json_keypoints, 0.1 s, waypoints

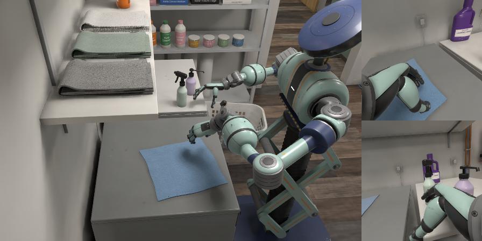R 431 -306 56, 49 54 -68, 86 -44 27, 90, tips 15 -6 125, 21 99 126, 4 100 125, -13 99 122. L 499 -1 82, -6 -41 -91, -100 -2 8, 48, tips 15 -16 124, 21 -78 125, 4 -78 126, -12 -79 121. Camera 721 1072 1036, -9 -78 -62, -99 10 2
{"right": {"points": [372.5, -371.6, 137.3, 383.9, -282.2, 40.9, 478.6, -330.2, 70.5], "thumb": [15.3, -5.7, 124.6], "index": [21.1, 99.5, 125.8], "middle": [3.7, 99.5, 125.4], "ring": [-12.8, 99.5, 121.7]}, "left": {"points": [506.8, 48.0, 191.1, 465.6, -1.4, 84.3, 533.0, 0.0, 79.0], "thumb": [14.9, -15.6, 124.2], "index": [21.4, -77.9, 125.5], "middle": [4.2, -78.5, 125.6], "ring": [-12.4, -79.2, 121.4]}}

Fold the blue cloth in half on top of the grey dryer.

{"right": {"points": [406.6, -322.7, 144.2, 405.7, -240.6, 40.7, 505.8, -278.0, 69.2], "thumb": [15.4, -5.6, 124.6], "middle": [3.7, 99.4, 125.4], "ring": [-12.8, 99.2, 121.6]}, "left": {"points": [505.0, 74.2, 182.8, 462.9, 26.1, 75.7, 530.9, 27.7, 70.0], "thumb": [14.2, -15.4, 124.2], "index": [21.3, -78.0, 125.5], "middle": [4.1, -78.3, 125.6], "ring": [-12.4, -79.0, 121.4]}}
